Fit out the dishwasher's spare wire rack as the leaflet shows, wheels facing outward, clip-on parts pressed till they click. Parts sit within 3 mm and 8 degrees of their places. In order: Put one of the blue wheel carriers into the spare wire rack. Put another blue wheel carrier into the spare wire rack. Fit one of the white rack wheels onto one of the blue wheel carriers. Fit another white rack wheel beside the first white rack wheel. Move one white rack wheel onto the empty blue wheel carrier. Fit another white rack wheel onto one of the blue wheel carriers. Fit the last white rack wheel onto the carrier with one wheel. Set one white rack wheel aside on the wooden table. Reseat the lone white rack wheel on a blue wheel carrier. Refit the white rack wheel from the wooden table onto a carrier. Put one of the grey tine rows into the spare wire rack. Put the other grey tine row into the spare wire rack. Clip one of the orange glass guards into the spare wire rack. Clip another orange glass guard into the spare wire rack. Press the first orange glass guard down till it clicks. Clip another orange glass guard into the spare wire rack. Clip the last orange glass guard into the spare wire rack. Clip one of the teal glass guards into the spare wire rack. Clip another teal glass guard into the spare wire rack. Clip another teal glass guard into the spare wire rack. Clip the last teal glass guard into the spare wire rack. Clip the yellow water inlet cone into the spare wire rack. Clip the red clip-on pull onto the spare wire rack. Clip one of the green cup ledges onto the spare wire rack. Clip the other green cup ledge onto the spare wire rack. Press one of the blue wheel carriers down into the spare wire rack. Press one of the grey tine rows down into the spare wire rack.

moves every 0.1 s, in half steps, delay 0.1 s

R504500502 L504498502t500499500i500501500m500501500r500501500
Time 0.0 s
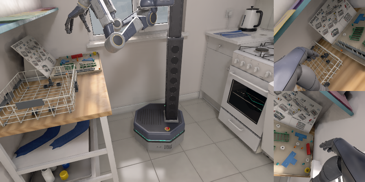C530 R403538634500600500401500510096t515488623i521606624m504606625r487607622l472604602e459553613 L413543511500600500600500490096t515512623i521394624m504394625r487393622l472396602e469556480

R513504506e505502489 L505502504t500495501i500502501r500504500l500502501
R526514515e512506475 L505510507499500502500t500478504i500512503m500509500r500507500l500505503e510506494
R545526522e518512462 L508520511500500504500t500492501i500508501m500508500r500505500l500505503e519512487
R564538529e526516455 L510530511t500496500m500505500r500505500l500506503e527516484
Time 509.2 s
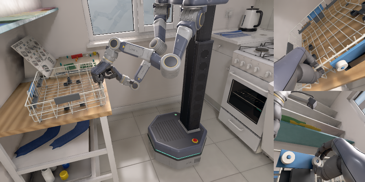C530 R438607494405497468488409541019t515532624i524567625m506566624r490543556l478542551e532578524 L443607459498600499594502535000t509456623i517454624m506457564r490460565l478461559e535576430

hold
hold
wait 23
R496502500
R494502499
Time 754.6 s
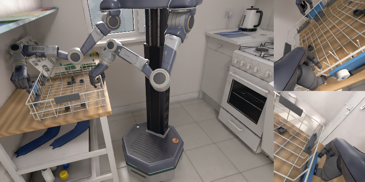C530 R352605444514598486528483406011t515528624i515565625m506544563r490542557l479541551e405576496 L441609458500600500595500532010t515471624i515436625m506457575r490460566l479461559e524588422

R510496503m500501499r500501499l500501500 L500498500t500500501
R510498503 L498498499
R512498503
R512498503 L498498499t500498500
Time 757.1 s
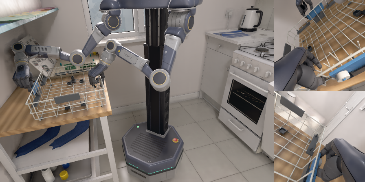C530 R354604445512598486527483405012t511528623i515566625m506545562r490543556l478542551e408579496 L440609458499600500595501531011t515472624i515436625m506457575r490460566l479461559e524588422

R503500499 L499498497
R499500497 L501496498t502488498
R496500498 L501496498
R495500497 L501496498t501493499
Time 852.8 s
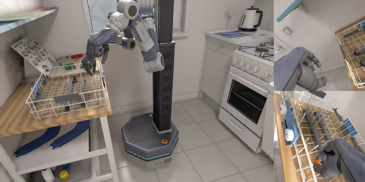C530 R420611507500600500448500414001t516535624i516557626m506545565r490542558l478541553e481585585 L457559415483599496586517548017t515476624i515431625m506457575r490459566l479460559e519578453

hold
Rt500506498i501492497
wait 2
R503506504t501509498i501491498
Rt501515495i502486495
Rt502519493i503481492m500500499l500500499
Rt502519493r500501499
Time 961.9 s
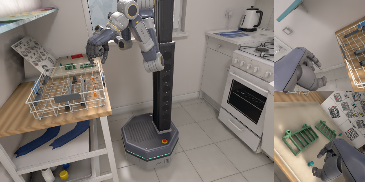C530 R397615610500600500417500444015t515526624i515568625m507544574r490540566l479539560e474585584 L457559416483599496586517548017t515476624i515431625m506457575r490459566l479460559e519578453

R505520498
R506526496
R504526497
R500522500
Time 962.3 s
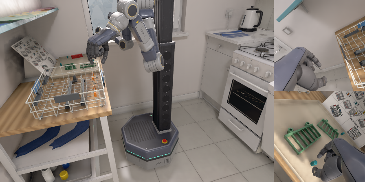C530 R398619610500600500417500445015t515526624i515568625m507544574r490540566l479539560e476585584 L457559416483599496586517548017t515476624i515431625m506457575r490459566l479460559e519578453

R500516500
R502508501
hold
hold
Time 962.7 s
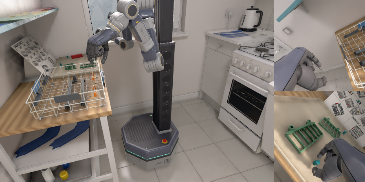C530 R397622610500600500417500444015t515526624i515568625m507544574r490540566l479539560e477585583 L457559416483599496586517548017t515476624i515431625m506457575r490459566l479460559e519578453

R502498501t501503500i500496500
R502496501t501504499i500496499m500500499r500500499l500500499
Rt500503500i499497500m499500500r500499500l501500500
Rt500504500i500496500r500500501
Rm500500501r500500501
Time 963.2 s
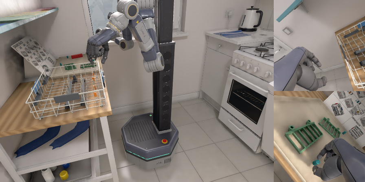C530 R398622610500600500417500445010t515529624i515565625m506544574r490540566l479539559e477585583 L457559416483599496586517548017t515476624i515431625m506457575r490459566l479460559e519578453

Rt500503500i501495500
Rt500504500i500495500
hold
Rt500504500i501495500
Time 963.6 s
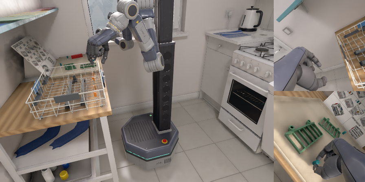C530 R398622610500600500417500445003t515533624i516559626m506544575r490540566l479539560e477585583 L457559416483599496586517548017t515476624i515431625m506457575r490459566l479460559e519578453

Rt500502499i500497499m500500499r500500499
Rt500504498i501495498m500500497r500500497l500500498
Rt500506498i501493498l500500497
Rm500500497r500500497
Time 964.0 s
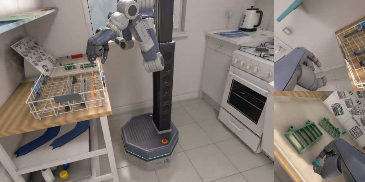C530 R397622610500600500417500444002t515533624i516558625m506544573r490540565l479539559e477585583 L457559416483599496586517548017t515476624i515431625m506457575r490459566l479460559e519578453

R502498501t501507499m500500497r500500497l500500498
R502494501m500500497l500501498
R499488502
R499476502t501505499i501495499m500500498r500501499l500501499
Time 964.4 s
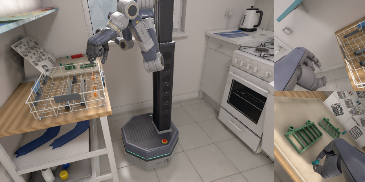C530 R397621610500600500417500445001t515534624i516557626m506544569r490540561l479539556e477585583 L457559416483599496586517548017t515476624i515431625m506457575r490459566l479460559e519578453

R501466503
R504460502i501495498
R504460502
R502474501
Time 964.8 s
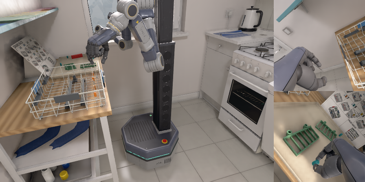C530 R398614610500600500417500444001t515534625i516558626m506544568r490541561l479540555e475585584 L457559416483599496586517548017t515476624i515431625m506457575r490459566l479460559e519578453

R502490501500500500500
hold
hold
R503482488
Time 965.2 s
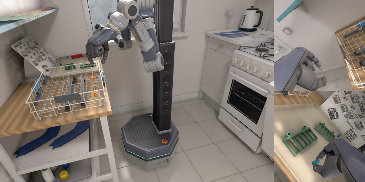C530 R398611610500600500417500445001t515534625i516558625m506544568r490541561l479540555e474585584 L457559416483599496586517548017t515476624i515431625m506457575r490459566l479460559e519578453

R508462475
R514442458
R517434442500498500500
R519448423500496500500
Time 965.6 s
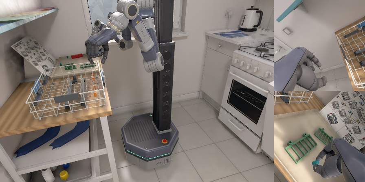C530 R399602603500600500417500444001t515534625i516558625m506544568r490541561l479540555e475585584 L457559416483599496586517548017t515476624i515431625m506457575r490459566l479460559e519578453

R520466408498494499500
R523474402498492499500
R524474403500492500500
R524476403500492500500
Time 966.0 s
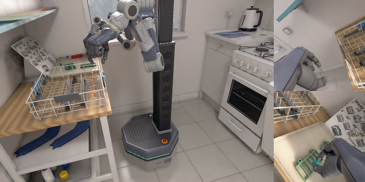C530 R404594583500600501420500440001t515534625i516558625m506544568r490541561l479540555e482585583 L457559416483599496586517548017t515476624i515431625m506457575r490459566l479460559e519578453

R524476405498492499500
R522476404498492499500
R520476403499492502500
R519478405499492502500
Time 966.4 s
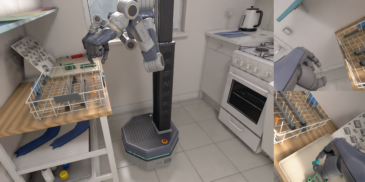C530 R408589561500600501423501436001t515534625i516558625m506544568r490541561l479540555e486585584 L457559416483599496586517548017t515476624i515431625m506457575r490459566l479460559e519578453

R521482406498492499500
R524490405498492499500
R527496402500492500500
R528500400500492500500
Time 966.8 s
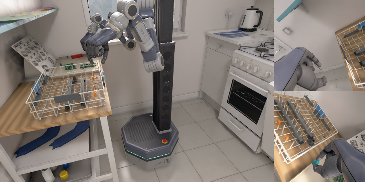C530 R413586540500600501427501431001t515534625i516557625m506544568r490541561l479540555e482585585 L457559415483599496586517548017t515476624i515431625m506457575r490459566l479460559e519578453

R528498400497490501500
R530496401497490501500
R530496401500492500500
R527498402500492500500
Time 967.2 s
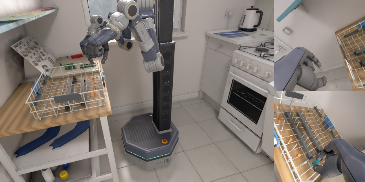C530 R419586517500600501432500427001t515534625i516557625m506544568r490541561l479540555e475585582 L457559415483599496586517548017t515476624i515431625m506457575r490459566l479460559e519578453

R526498404497492501500
R526496404497492501500
R526494404498492499500
R526494404498492499500
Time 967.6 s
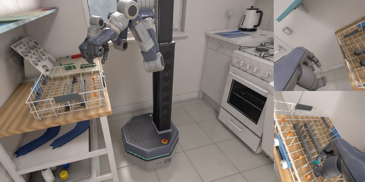C530 R424585496500600501437500423001t515534625i516557625m506544568r490541561l479540555e466583573 L457559415483599496586517548017t515476624i515431625m506457575r490459566l479460559e519578453

R526496404499490502500
R528498405499490502500
R528500405498492499500t502506499i500496499
R526502404498492499500
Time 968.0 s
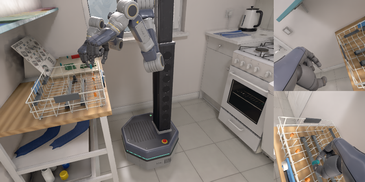C530 R430585474500600501442501419001t515534625i516557625m506544568r490541561l479540555e459577560 L457559415483599496586517548017t515476624i515431625m506457575r490459566l479460559e519578453

R526504404497492501500
R525510410497492501500
R522520426497492501500
R513534460
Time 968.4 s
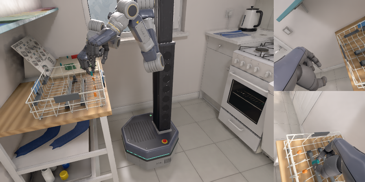C530 R435587453500600501447501415001t517535625i516558626m506544568r490541561l479540555e456570547 L457559415483599496586517548017t515476624i515431625m506457575r490459566l479460559e519578453

R503542488t500504498
R500540504498500499500
R499530506
R500516504
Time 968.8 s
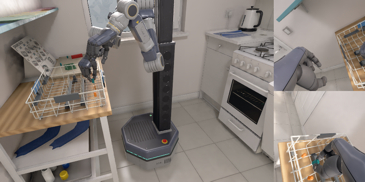C530 R436595450500600500448500415001t517535624i516558626m506544568r490541561l479540555e457569546 L457559416483599496586517548017t515476624i515431625m506457575r490459566l479460559e519578453

hold
hold
hold
Rt499504499i501494498
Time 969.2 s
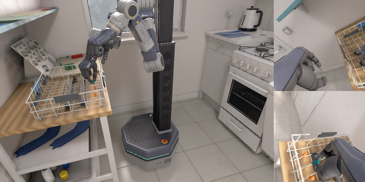C530 R436597450500600500448500415001t517535624i516558626m506544568r490541561l479540555e457570547 L457559415483599496586517548017t515476624i515431625m506457575r490459566l479460559e519578453

hold
hold
hold
hold
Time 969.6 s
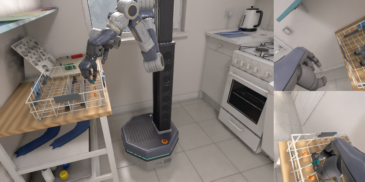C530 R436597450500600500448500415001t516534624i516557625m506544568r490541561l479540555e457570547 L457559415483599496586517548017t515476624i515431625m506457575r490459566l479460559e519578453

R500502504
R502506505
R503510504
R501510503
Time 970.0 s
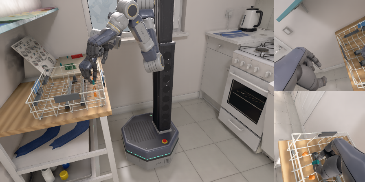C530 R436598450500600500448500415001t516534624i516557625m506544568r490541561l479540555e457570547 L457559415483599496586517548017t515476624i515431625m506457575r490459566l479460559e519578453

R501510503
R501510503
R501510503
R501508503
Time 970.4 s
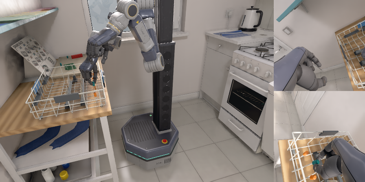C530 R436600450500600500448500415001t515534624i516557625m506544568r490541561l479540555e458571548 L457559415483599496586517548017t515476624i515431625m506457575r490459566l479460559e519578453

hold
hold
hold
R501502503t500506499
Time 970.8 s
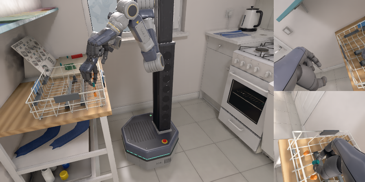C530 R436601450500600500448500415001t515534624i516557625m506544568r490541561l479540555e458571548 L457559415483599496586517548017t515476624i515431625m506457575r490459566l479460559e519578453

R501506503t500507498i501494498r500501499l500500499
R501508503m500500499r500501498
R501508503i501493498m500500498l500501498
R501506503
